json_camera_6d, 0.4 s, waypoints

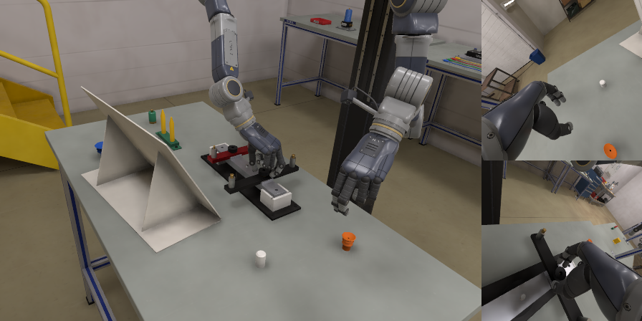R 65 24 1076, -4 87 49, 93 21 -29, 37, tips 15 21 124, 24 73 125, 6 73 125, -10 41 66, -21 39 60. L 213 79 767, -5 87 50, 67 -34 66, 44, tips 15 -17 124, 23 -76 126, 6 -76 125, -10 -40 66, -21 -39 59. Base. Camera 635, 5 -87 -50
{"right": {"position": [0.065, 0.024, 1.076], "rotation": [0.356, -0.446, 0.821, 0.933, 0.210, -0.291], "gripper": 0.037, "thumb": [0.015, 0.021, 0.124], "index": [0.024, 0.073, 0.125], "middle": [0.006, 0.073, 0.125], "ring": [-0.010, 0.041, 0.066], "little": [-0.021, 0.039, 0.060]}, "left": {"position": [0.213, 0.079, 0.767], "rotation": [-0.736, -0.369, 0.567, 0.675, -0.340, 0.655], "gripper": 0.044, "thumb": [0.015, -0.017, 0.124], "index": [0.023, -0.076, 0.126], "middle": [0.006, -0.076, 0.125], "ring": [-0.010, -0.040, 0.066], "little": [-0.021, -0.039, 0.059]}, "base": [0.000, 0.000, 0.000]}

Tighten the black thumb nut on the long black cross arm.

{"right": {"position": [0.062, 0.025, 1.076], "rotation": [-0.514, -0.446, 0.732, 0.857, -0.223, 0.465], "gripper": 0.037, "thumb": [0.016, 0.021, 0.124], "index": [0.024, 0.073, 0.125], "middle": [0.006, 0.073, 0.125], "ring": [-0.010, 0.041, 0.066], "little": [-0.021, 0.039, 0.060]}, "left": {"position": [0.212, 0.078, 0.767], "rotation": [-0.736, -0.368, 0.568, 0.675, -0.340, 0.655], "gripper": 0.045, "thumb": [0.015, -0.018, 0.124], "index": [0.024, -0.077, 0.126], "middle": [0.006, -0.077, 0.125], "ring": [-0.010, -0.040, 0.066], "little": [-0.021, -0.039, 0.058]}, "base": [0.000, 0.000, 0.000]}
